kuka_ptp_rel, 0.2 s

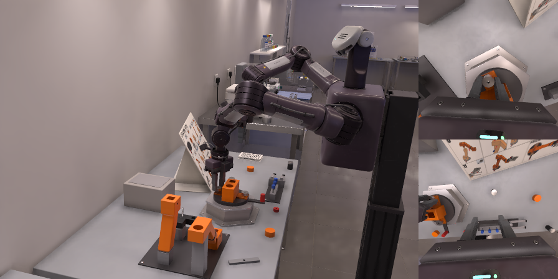R joints 125 23 -118 100 -72 29 -23, 486 -98 1042, 0 0 -100, 10 -99 0, 46. L joints 109 26 -125 95 -62 14 -49, 503 134 903, 0 0 -100, -44 -90 0, 27. Torso joints 730. Base. Camera 43 1473 1525, 34 -90 -29, -93 -36 4

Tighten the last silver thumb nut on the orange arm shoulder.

R: PTP_REL {A1 0.05, A2 -0.02, A3 0.03, A4 0.00, A5 -0.04, A6 0.04, A7 0.02}
R: GRIP(46.3)
L: PTP_REL {A1 1.12, A2 -0.41, A3 -1.57, A4 0.42, A5 1.33, A6 0.78, A7 -11.48}
L: GRIP(41.5)
